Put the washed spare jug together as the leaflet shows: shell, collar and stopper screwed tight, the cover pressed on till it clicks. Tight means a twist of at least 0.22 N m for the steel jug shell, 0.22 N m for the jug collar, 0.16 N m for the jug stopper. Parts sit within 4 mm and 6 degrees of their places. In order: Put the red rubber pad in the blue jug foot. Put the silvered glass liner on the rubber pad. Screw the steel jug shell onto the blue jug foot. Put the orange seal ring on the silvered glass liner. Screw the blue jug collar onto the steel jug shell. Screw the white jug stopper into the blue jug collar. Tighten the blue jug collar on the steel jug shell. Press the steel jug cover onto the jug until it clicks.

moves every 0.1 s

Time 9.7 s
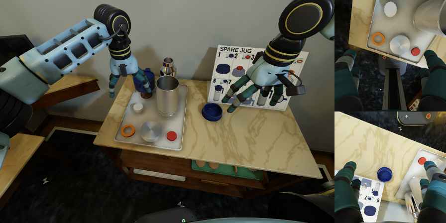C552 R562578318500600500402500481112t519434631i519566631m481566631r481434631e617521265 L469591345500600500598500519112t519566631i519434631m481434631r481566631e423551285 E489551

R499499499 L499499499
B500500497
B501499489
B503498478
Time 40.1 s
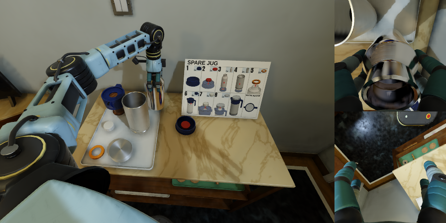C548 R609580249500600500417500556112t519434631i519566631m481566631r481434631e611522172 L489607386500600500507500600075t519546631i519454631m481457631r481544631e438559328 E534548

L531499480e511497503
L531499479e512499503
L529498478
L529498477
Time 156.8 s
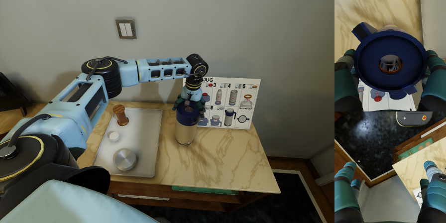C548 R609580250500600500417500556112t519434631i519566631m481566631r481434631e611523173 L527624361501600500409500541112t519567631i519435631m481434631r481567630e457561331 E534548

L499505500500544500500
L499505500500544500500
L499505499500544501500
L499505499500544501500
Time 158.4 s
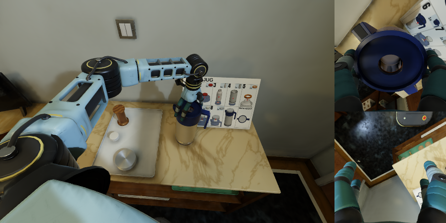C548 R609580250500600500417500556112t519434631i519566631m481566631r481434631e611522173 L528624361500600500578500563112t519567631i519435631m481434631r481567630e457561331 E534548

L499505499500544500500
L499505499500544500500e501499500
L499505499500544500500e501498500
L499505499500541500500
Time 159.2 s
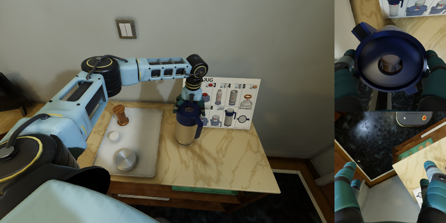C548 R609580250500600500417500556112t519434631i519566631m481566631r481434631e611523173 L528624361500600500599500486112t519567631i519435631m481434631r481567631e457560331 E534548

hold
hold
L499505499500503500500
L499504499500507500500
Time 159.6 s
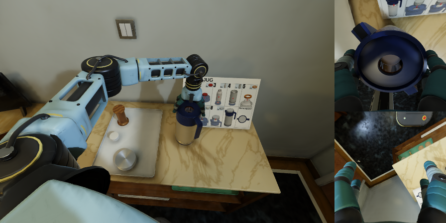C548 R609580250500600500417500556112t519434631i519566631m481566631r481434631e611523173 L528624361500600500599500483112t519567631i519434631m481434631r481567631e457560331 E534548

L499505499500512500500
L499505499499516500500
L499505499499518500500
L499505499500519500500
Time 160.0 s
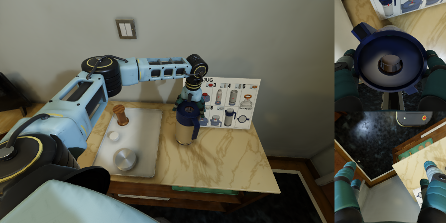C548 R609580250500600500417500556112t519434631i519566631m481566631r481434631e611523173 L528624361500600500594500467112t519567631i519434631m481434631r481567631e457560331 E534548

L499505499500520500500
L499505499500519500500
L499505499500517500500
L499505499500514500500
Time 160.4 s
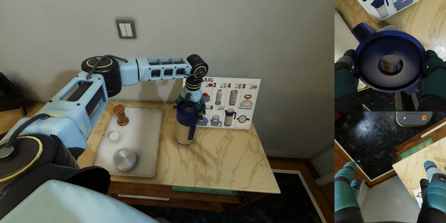C548 R609580250500600500417500556112t519434631i519566631m481566631r481434631e611523173 L528624361500600501586500449112t519567631i519434631m481434631r481567631e457560331 E534548

hold
hold
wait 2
L499503499t499498501i500504502m500504502r500495502
L499501498t500499500i500499500m500499500r500501500
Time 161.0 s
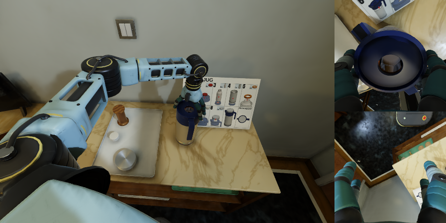C548 R609580250500600500417500556112t519434631i519566631m481566631r481434631e611523173 L528624361500600501584500445112t519567631i519434631m481434631r481567631e457560331 E534548

Lt500502499i500498499m500498499r500502499
L498500499t500505497i500497498m500497498r500504497
Lt500511493i500491493m500490493r500510493
Li500490493m500489493r500509494
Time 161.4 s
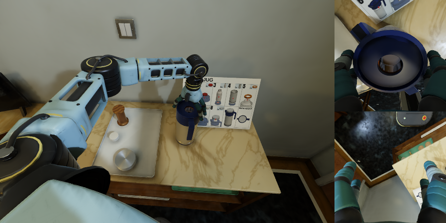C548 R609580250500600500417500556112t519434631i519566631m481566631r481434631e611523172 L528624360500600500583500444112t519572628i519429628m481429628r481571628e457560331 E534548

Lt500505497i500493496m500493496r500506497
L499499499m500498499r500502499
L499499499
Li500501500
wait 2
L499493499t500487507i500511507m500513507r500488507
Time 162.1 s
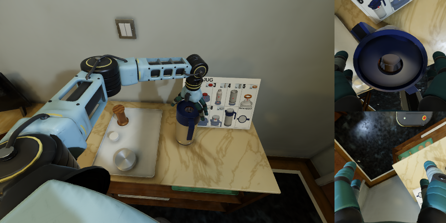C548 R609580250500600500417500556112t519434631i519566631m481566631r481434631e611523172 L527624360500600500583500444112t519577624i519423624m481422624r481577624e457560331 E534548

L498485499
L497474499t500488505i500510506m500512506r500488506
L494467499t500489501i500512502m500511502r500488502
L483466499499497500500t500487500i500512501m500514501r500488501
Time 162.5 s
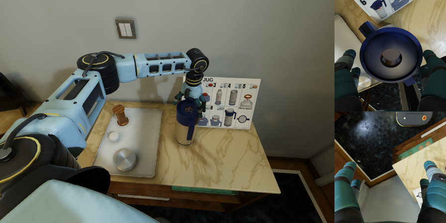C548 R609580250500600500417500556112t519434631i519566631m481566631r481434631e611523172 L527617360500600500583500444111t519562631i519435631m481436631r481564631e455557331 E534548

L470470499499493500500t500488500i500512500m500512500r500488500
L460481499499486500500t500488500i500511500m500512500r500489500
L455489499500480500500t500488500i500511500m500511500r500489500
L454496499500477501500t500489500i500511500m500511500r500489500
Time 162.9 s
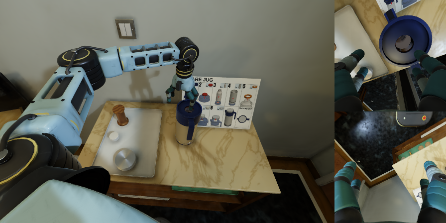C548 R609580250500600500417500556112t519434631i519566631m481566631r481434631e611523172 L516609360501600500589500455080t519546631i519450631m481451631r481550631e444554330 E534548

L453499500499475501500t500495500i500511500m500510500r500489500
L453502500499475501500t500497500i500504500m500504500r500496500
L453505499499475500500i500504500m500504500r500496500
L454508499500475500500t500497500i500503500m500503500
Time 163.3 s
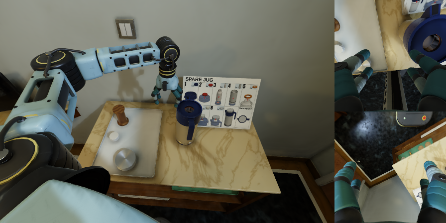C548 R609580250500600500417500556112t519434631i519566631m481566631r481434631e611523172 L501610360500600500598500482066t519540631i519458631m481459631r481541632e431554326 E534548

L455511499500475500500t500492499i500512499m500512499r500488499
L457515499499475501500t500497500i500504500m500504500r500496500
L458520498499475501500t500502500i500499500m500498500r500501500
L460523498499475501500i500496500m500495500
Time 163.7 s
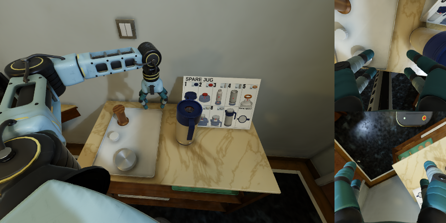C548 R609580250500600500417500556112t519434631i519566631m481566631r481434631e611523172 L486614360500600500599500512056t519536631i519464631m481465631r481536631e420555321 E534548

L460524497500475500500
L461523497500476500500
L461522497500476500500
L461521497500476500500
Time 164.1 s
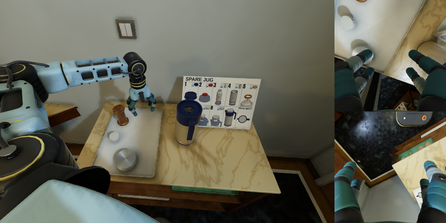C548 R609580250500600500417500556112t519434631i519566631m481566631r481434631e611523173 L473623360500600500592500540062t519539631i519461631m481461631r481539631e412556314 E534548

L462521497500475501500
L462522497500475501500
L463522497500475500500
L462522497500475500500
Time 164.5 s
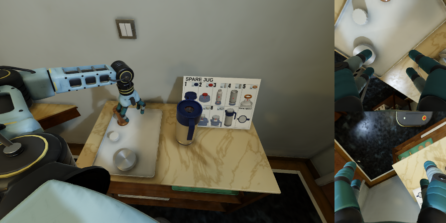C548 R609580250500600500417500556112t519434631i519566631m481566631r481434631e611522173 L460630359500600500576500565062t519539631i519461631m481461631r481539631e406556308 E534548

L462522496500475500500
L461522497500476501500
L461522497500476500500
L460522498500476500500
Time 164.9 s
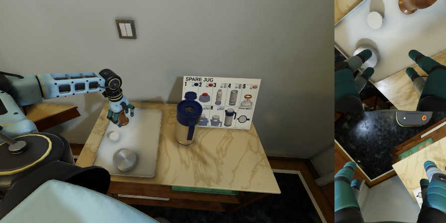C548 R609580250500600500417500556112t519434631i519566631m481566631r481434631e611522173 L447638358500600499555500584062t519539631i519461631m481461631r481539631e402555304 E534548

L460523498501475500500
L461524498501475501500
L463527497500475501500
L469531497500476500500
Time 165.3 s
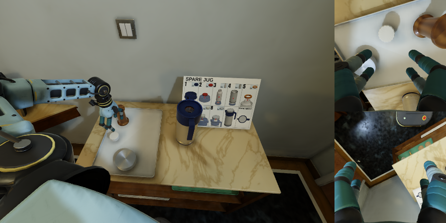C548 R609580250500600500417500556112t519434631i519566631m481566631r481434631e612522173 L434646358500600500528500596062t519539631i519461631m481461631r481539631e399554301 E534548

L476535497500478500500
L485538498500484500500
L493538499
L498533499
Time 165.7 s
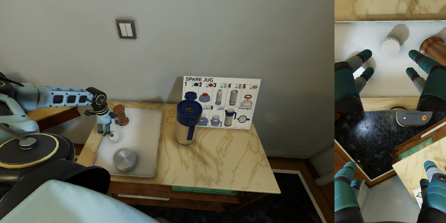C548 R610580250500600500417500556112t519434631i519566631m481566631r481434631e612522173 L428659358501600499508501600062t519539631i519461631m481461631r481539631e402557304 E534548

L500525499
L500514498
L500506498
hold
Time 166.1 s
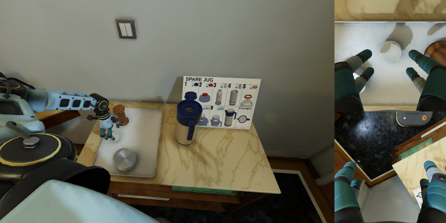C548 R609580250500600500417500556112t519434631i519566631m481566631r481434631e611522173 L428666357501600499507501600062t519539631i519461631m481461631r481539631e404559306 E534548

hold
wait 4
L501499499
hold
hold
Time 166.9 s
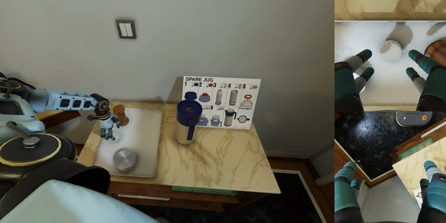C548 R609580250500600500417500556112t519434631i519566631m481566631r481434631e611522173 L428666357500600499508501600062t519539631i519461631m481461631r481539631e404559306 E534548

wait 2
L500503499
L499508500
L498514500
L497518500
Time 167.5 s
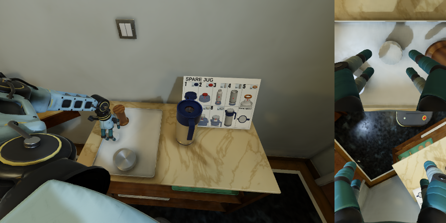C548 R609580250500600500417500556112t519434631i519566631m481566631r481434631e611522173 L428668358501600499508501600062t519539631i519461631m481461631r481539631e405560307 E534548

L498520500
L498520500
L499517499
L500513498
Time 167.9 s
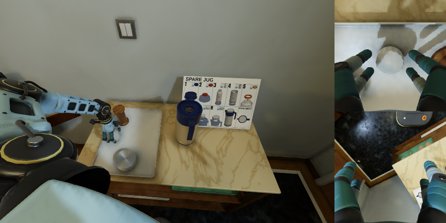C548 R609580250500600500417500556112t519434631i519566631m481566631r481434631e611522173 L427675358501600499508501600062t519539631i519461631m481461631r481539631e408564310 E534548

L500508498
hold
hold
hold
hold
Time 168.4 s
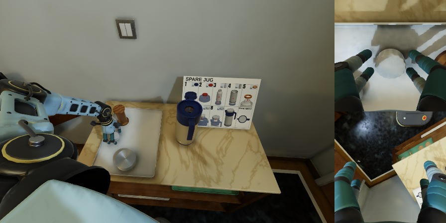C548 R609580250500600500417500556112t519434631i519566631m481566631r481434631e611522173 L427677358500600499508501600062t519539631i519461631m481461631r481539631e409565311 E534548

Lt500495500i500505500m500505500r500495500
hold
Lt500495500i500505500m500505500
Lt500495500i500505500m500505500r500495500
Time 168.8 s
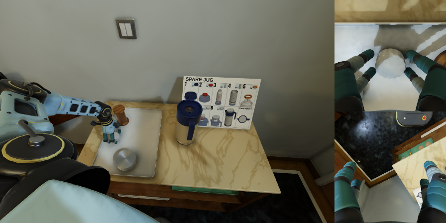C548 R609580250500600500417500556112t519434631i519566631m481566631r481434631e611522173 L427677358500600499508501600052t519534631i519466631m481466631r481535631e409565311 E534548

Lt500495500i500505500m500505500r500495500
Lt500495500i500505500m500505500r500495500
Lt500495500i500505500m500505500r500494500
Lt500495500i500505500m500505500r500494500
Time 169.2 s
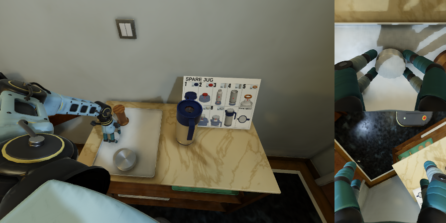C548 R609580250500600500417500556112t519434631i519566631m481566631r481434631e611522173 L427677358500600499508501600040t519528631i519471631m481471631r481529632e409565311 E534548

Lt500495500i500505500m500505500r500494500
Lt500495500i500505500m500505500r500494500
Lt500496499i500507499m500506499r500493498
Lt500487496i500522493m500521493r500478492
Lt500478491i500535485m500535485r500466484
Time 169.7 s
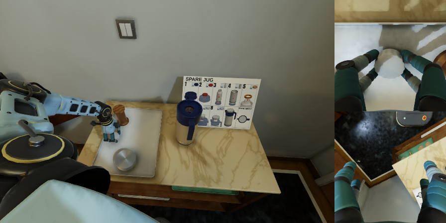C548 R609580250500600500417500556112t519434631i519566631m481566631r481434631e611522173 L427677358500600499508501600034t519524631i519474631m481474631r481524631e409565311 E534548

Lt500476490i500538481m500538481r500463481
Lm500537482
Lt499478491
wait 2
L500493499
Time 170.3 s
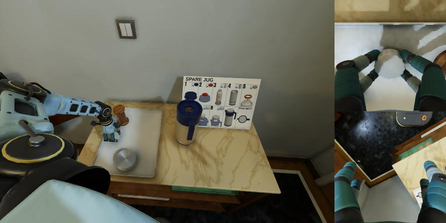C548 R609580250500600500417500556112t519434631i519566631m481566631r481434631e611522173 L427677358500600499508501600031t520522630i519476631m481475631r481523631e409565311 E534548

L500486499
L500475500
L501467499
L500458499
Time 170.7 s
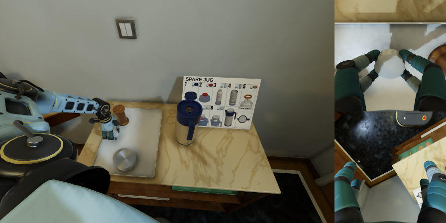C548 R609580250500600500417500556112t519434631i519566631m481566631r481434631e611522173 L427671358500600500508500600031t520522630i519476631m481475631r481523631e406561308 E534548

L501452499
L505448499500500500500
L512448499500499500500
L522453500500492500500
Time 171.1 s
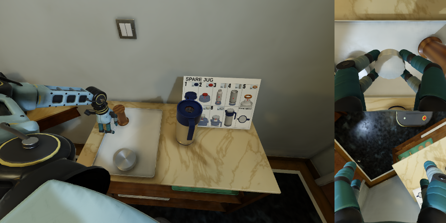C548 R609580250500600500417500556112t519434631i519566631m481566631r481434631e612522173 L429654358500600500507500600031t520522630i519476631m481476631r481523631e400555302 E534548

L531459500500485500500
L538464500499479500500
L542468500499477500500
L544470500499476500500
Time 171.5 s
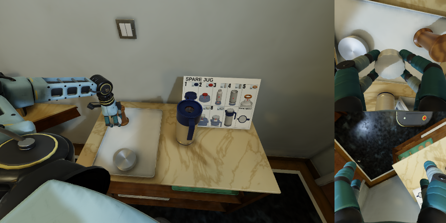C548 R610580250500600500417500556112t519434631i519566631m481566631r481434631e611522173 L440641358500600500487500599031t520522630i519476631m481476631r481523631e400554301 E534548

L544472499500475500500
L544472498500475500500
L544473498500475499500
L545472499500475499500
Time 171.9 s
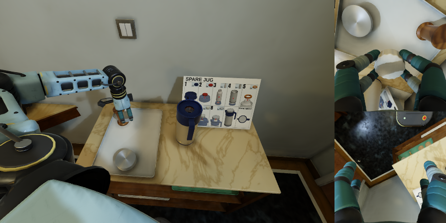C548 R609580250500600500417500556112t519434631i519566631m481566631r481434631e611522173 L455632358500600500459500591031t520522630i519476631m481476631r481523631e403555306 E534548

L546472499500475499500
L546471499499475500500
L546471499499475500500
L545471499500476500500e525500523
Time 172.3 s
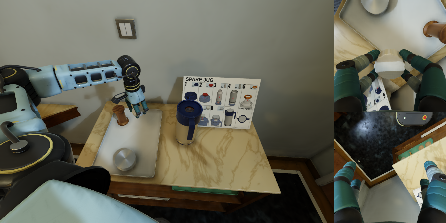C548 R609580250500600500417500556112t519434631i519566631m481566631r481434631e611522173 L470622358500600500434500575031t520522630i519476631m481476631r481523631e410557313 E534548

L545471498500476500500
L545471499500476500500
L545473500500475499500
L547477501500475499500
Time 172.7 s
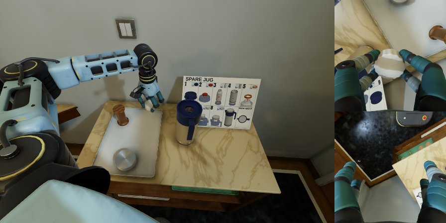C548 R609580250500600500417500556112t519434631i519566631m481566631r481434631e611522173 L486613359500600500416500554031t520522630i519476631m481476631r481523631e419556320 E534548

L548481500500475499500
L550485500500475500500
L551489501501475500500
L552494502501476500500
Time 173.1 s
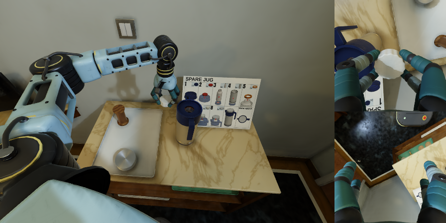C548 R609580250500600500417500556112t519434631i519566631m481566631r481434631e611522172 L502607359500600499404500527031t520522630i519476631m481476631r481523631e433557327 E534548

L551498502501476499500i501537481m501536482r501464482
L552502502501480499500i501537481m501536482r501464482
L551506503501484499500i501537482m501536482r501464482
L541514502i501537482m501536482r501464482
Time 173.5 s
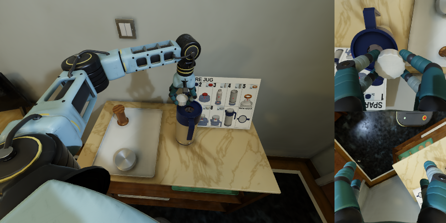C548 R609580250500600500417500556112t519434631i519566631m481566631r481434631e611522172 L520608360500600500400500502031t520522630i519476631m481476631r481523631e450557331 E534548

L528521501i501537481m501536482r501464482
L514523500i501537481m501536482r501464482
L505521499i501537481m501536482r501464482
L499514499500500499500i501537481m501536482r501464482
